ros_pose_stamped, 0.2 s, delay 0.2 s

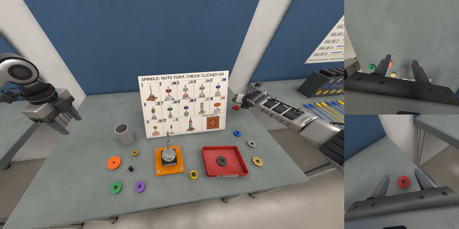R 668 -419 63, 73 -23 -64, -31 -95 0, 68. L 388 371 181, 0 0 -100, 99 -10 0, 58. Base. Head 0 46. Camera 120 0 509, 70 0 -72, 0 -100 0
right_pose: {position: {x: 0.6682, y: -0.4188, z: 0.0628}, orientation: {x: 0.894, y: -0.143, z: 0.419, w: 0.064}}
right_gripper: {position: 0.0677}
left_pose: {position: {x: 0.3877, y: 0.3710, z: 0.1807}, orientation: {x: -0.742, y: -0.670, z: -0.001, w: 0.001}}
left_gripper: {position: 0.0577}
base: {forward: 0.0000, left: 0.0000, turn_left: 0.000}
head: {pan: -0.001, tilt: 0.802}

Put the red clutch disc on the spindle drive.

right_pose: {position: {x: 0.6708, y: -0.4151, z: 0.0226}, orientation: {x: 0.894, y: -0.143, z: 0.419, w: 0.064}}
left_pose: {position: {x: 0.3877, y: 0.3707, z: 0.1807}, orientation: {x: -0.742, y: -0.670, z: -0.001, w: 0.001}}
base: {forward: 0.0001, left: 0.0000, turn_left: 0.000}
head: {pan: -0.002, tilt: 0.801}
